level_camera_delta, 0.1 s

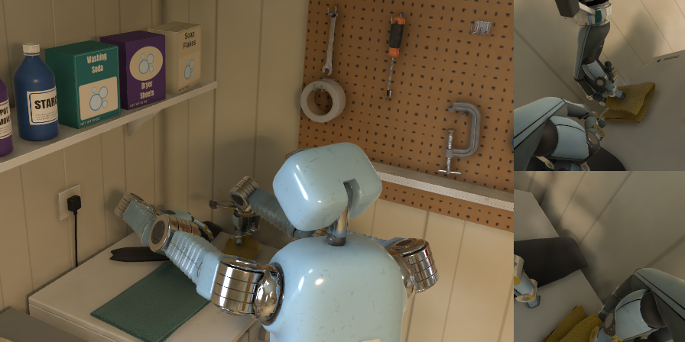R -8 951 1719, -1 97 -22, 5 22 97, 0, tips 17 71 127, 17 106 127, 6 69 82, -9 63 72, -21 61 62. L -163 944 1665, 8 99 7, -76 10 -64, 0, tips 35 -119 86, 32 -167 127, 6 -62 69, -9 -59 62, -21 -57 57. Camera 1836, 2 39 92, 100 -5 0

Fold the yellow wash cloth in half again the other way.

R497500496500500500501t499503499i500496500m500500500r500500500l501500500 L500500500t500500500i500500500m501500500r500500500l501500500
